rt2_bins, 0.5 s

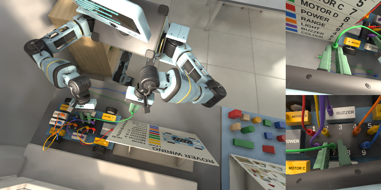R 631 -44 802, 54 17 -82, 31 -95 1, 19. L 525 169 909, 35 -17 -92, 17 -95 25, 12. Base. Camera 713 252 1565, -38 -9 -92, -34 94 5

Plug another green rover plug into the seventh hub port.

0 113 123 165 128 128 128 211 136 88 122 152 104 103 255 128 128 128
